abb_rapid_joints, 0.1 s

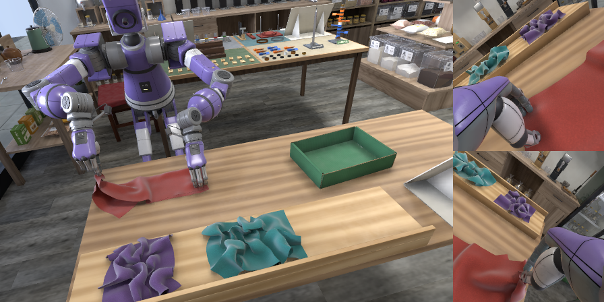R joints 111 34 -76 81 54 -71 48, 673 -145 133, 0 0 -100, 100 0 0, 0, tips 15 41 123, 16 55 124, 7 45 63, -10 44 55. L joints 94 33 -72 78 41 -61 49, 671 157 16, 2 0 -100, -100 0 -2, 35, tips 15 -22 125, 21 -72 125, 4 -72 125, -12 -72 122. Torso joints 377. Base. Camera 1447 140 658, -81 14 -57, 22 97 -7
T_ROB_R: MoveAbsJ [110.6,34.1,-76.4,81.0,53.8,-70.9,48.4], vmax, fine, tool0;
T_ROB_R: g_MoveTo 0.0;
T_ROB_R: Set_thumb [15.2,40.8,123.1];
T_ROB_R: Set_index [16.4,54.6,124.4];
T_ROB_R: Set_middle [6.5,44.9,62.6];
T_ROB_R: Set_ring [-9.9,43.6,55.5];
T_ROB_L: MoveAbsJ [94.4,33.3,-71.6,77.7,40.6,-60.7,48.7], vmax, fine, tool0;
T_ROB_L: g_MoveTo 35.2;
T_ROB_L: Set_thumb [15.2,-21.9,124.8];
T_ROB_L: Set_index [20.9,-71.9,125.4];
T_ROB_L: Set_middle [4.1,-72.4,125.1];
T_ROB_L: Set_ring [-12.5,-72.1,121.8];
Set_torso [376.7];
Set_base [0.0,0.0,0.0];

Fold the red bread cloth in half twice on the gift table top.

T_ROB_R: MoveAbsJ [110.6,34.1,-76.4,80.9,53.8,-70.9,48.4], vmax, fine, tool0;
T_ROB_R: Set_thumb [16.9,52.9,118.6];
T_ROB_R: Set_index [18.9,40.7,118.5];
T_ROB_R: Set_middle [6.5,44.7,62.9];
T_ROB_R: Set_ring [-9.9,43.0,55.7];
T_ROB_L: MoveAbsJ [94.2,33.3,-71.7,77.6,40.4,-60.5,48.8], vmax, fine, tool0;
T_ROB_L: g_MoveTo 23.1;
T_ROB_L: Set_thumb [16.2,-33.9,121.8];
T_ROB_L: Set_index [20.9,-65.9,124.4];
T_ROB_L: Set_middle [4.1,-69.4,124.1];
T_ROB_L: Set_ring [-12.5,-67.5,121.8];
Set_base [0.1,0.2,0.0];
